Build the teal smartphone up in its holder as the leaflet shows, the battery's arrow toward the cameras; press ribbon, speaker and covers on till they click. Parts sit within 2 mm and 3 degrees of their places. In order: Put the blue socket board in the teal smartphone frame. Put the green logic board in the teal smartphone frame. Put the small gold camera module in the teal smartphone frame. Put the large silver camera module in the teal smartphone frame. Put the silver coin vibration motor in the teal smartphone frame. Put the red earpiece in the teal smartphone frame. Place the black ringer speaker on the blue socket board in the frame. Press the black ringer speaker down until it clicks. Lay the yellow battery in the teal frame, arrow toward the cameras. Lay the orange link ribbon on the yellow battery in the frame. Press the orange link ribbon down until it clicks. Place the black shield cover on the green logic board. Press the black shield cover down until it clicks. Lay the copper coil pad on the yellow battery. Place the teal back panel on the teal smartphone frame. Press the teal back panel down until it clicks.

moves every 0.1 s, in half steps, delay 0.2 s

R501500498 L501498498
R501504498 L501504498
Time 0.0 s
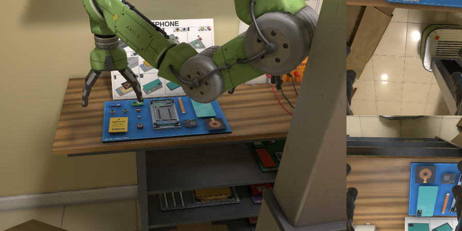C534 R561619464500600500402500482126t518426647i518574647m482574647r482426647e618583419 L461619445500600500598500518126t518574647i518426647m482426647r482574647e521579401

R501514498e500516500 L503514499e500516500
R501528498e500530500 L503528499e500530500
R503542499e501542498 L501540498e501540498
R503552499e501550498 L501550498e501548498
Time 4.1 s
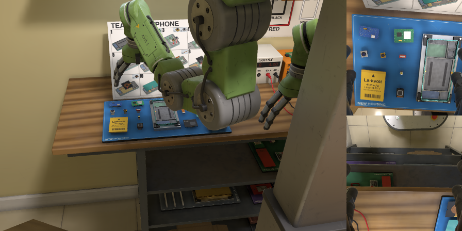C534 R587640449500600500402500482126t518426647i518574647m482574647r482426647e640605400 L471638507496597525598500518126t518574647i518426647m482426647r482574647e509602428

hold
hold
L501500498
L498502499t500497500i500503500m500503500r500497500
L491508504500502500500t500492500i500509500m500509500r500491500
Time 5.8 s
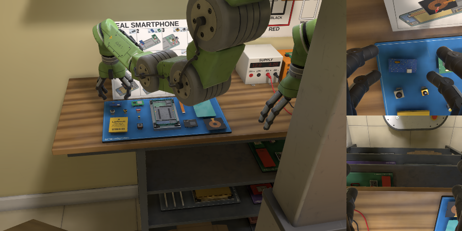C534 R587640448500600500402500482126t518426647i518574647m482574647r482426647e640605399 L449661518500598517600500504064t518544647i518464647m482464647r482536647e493599444

Lt500489500i500504500m500504500r500496500
Lt500497500i500507499m500507499r500493499
Lt500485497i500524493m500524493r500476493
Lt500496500i500500499m500500499r500500499
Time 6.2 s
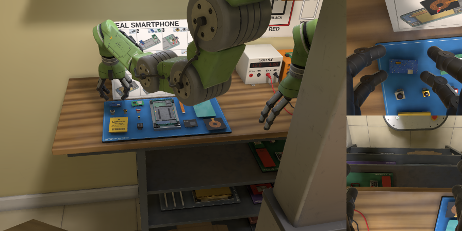C534 R587640448500600500402500482126t518426647i518574647m482574647r482426647e640605399 L449661518499598518600500504044t518534647i518473646m482473646r482527646e493599444

L501508498500502500500t500497500i500494501m500494501r500506501
L501516498
L501520498
L501516498
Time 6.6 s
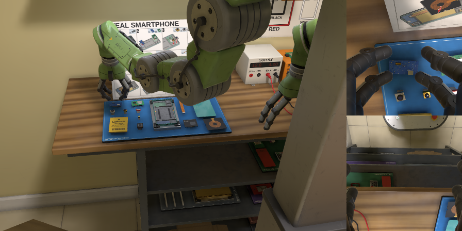C534 R587640448500600500402500482126t518426647i518574647m482574647r482426647e640605399 L449663518500598518600500503040t518528647i518473646m482473646r482527646e493600444

L501512498
L503506499
L503502499
hold
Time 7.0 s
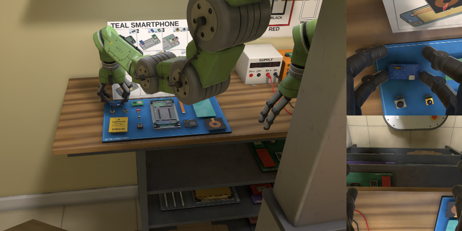C534 R587640448500600500402500482126t518426647i518574647m482574647r482426647e640605399 L449666518500598518600500503041t518529647i518472646m482472646r482528646e493600444

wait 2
Lt500495500i500505500m500505500r500495500
hold
Lt500495500
Lt500495500i500505500m500505500r500495500
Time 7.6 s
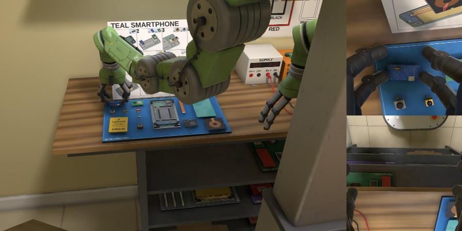C534 R587640448500600500402500482126t518426647i518574647m482574647r482426647e640605400 L449666518500598518600500503036t518526647i518474646m482474647r482526647e493600444

Lt500498499i500503499m500504499r500496499
Lt500495499i500508498m500509498r500491498
Lt500493497i500512496m500514495r500486495
Lt500493498
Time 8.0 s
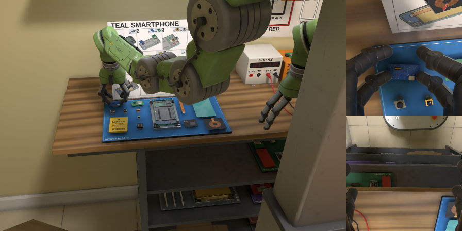C534 R587640448500600500402500482126t518426647i518574647m482574647r482426647e640605400 L449666518499598518600500503025t518521646i518480646m482476647r482524647e493600444

hold
hold
Lt500506503i500490504m500504500r500496500
Lm500505500
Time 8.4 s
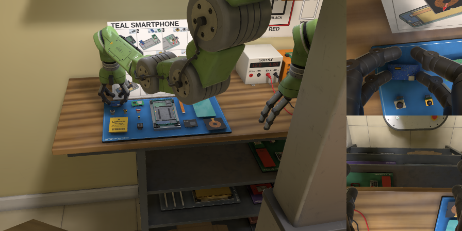C534 R587640448500600500402500482126t518426647i518574647m482574647r482426647e640605400 L449666518499598518600500503008t518514644i518490643m482476647r482524647e493600444

L501498498r500495500
L501496498m500506499r500494499e499506502
L501492498m500507499
L501486498r500493499
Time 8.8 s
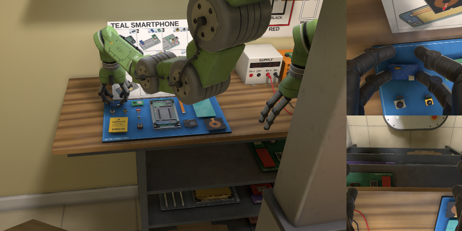C534 R587640448500600500402500482126t518426647i518574647m482574647r482426647e640605400 L449666518500598518600500503024t518520647i518480647m482476647r482524647e493601444

L501480498m500508499r500492499
L501476498m500509498
L501476498r500491498
L501478498m500510497r500490497
